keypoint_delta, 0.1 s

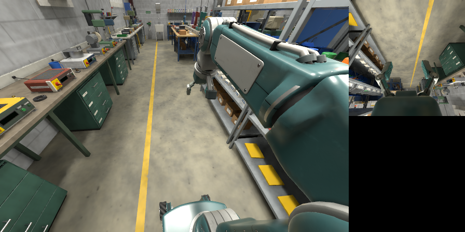R 89 232 395, -5 94 34, -99 0 -14, 60. Base. Head -8 42. Camera 630, 0 67 74, 100 0 0

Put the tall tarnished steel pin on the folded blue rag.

R500500500 B565500497
